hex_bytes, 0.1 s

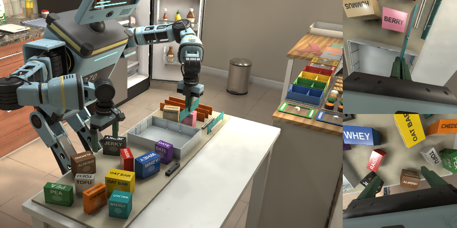R -208 710 1225, -1 100 0, -47 0 -88, 110. L 115 724 1585, 0 100 0, 88 0 -47, 3. Base. Camera 876, 2 43 90, 100 -5 0

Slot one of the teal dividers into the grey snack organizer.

8008008008008008000006D57B6853800800800FFF800800800
